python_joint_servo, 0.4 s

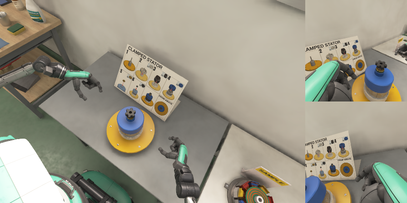R joints 29 102 -31 129 105 -15 55, 462 -213 201, 15 80 -58, 98 -18 0, 35, tips 15 12 124, 15 81 125, 6 44 74, -10 41 66, -21 39 59. L joints 76 82 -54 116 122 -55 16, 441 183 283, -16 -61 -77, -91 40 -13, 40, tips 15 -9 124, 15 -85 125, 7 -44 74, -10 -40 66, -21 -39 60. Torso joints 264. Base. Camera 202 -225 932, 48 21 -85, 54 -84 10
right.servo_j([0.505, 1.773, -0.546, 2.254, 1.827, -0.270, 0.952])
right.gripper.move(0.035)
right.move_thumb(0.015, 0.012, 0.124)
right.move_index(0.015, 0.081, 0.125)
right.move_middle(0.006, 0.044, 0.074)
right.move_ring(-0.010, 0.041, 0.066)
right.move_little(-0.021, 0.039, 0.059)
left.servo_j([1.327, 1.429, -0.940, 2.030, 2.127, -0.954, 0.288])
left.gripper.move(0.040)
left.move_thumb(0.015, -0.009, 0.124)
left.move_index(0.015, -0.085, 0.125)
left.move_middle(0.007, -0.044, 0.074)
left.move_ring(-0.010, -0.040, 0.066)
left.move_little(-0.021, -0.039, 0.060)
torso.move(0.264)
base.move(0.000, 0.000, 0.000)

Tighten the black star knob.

finish()
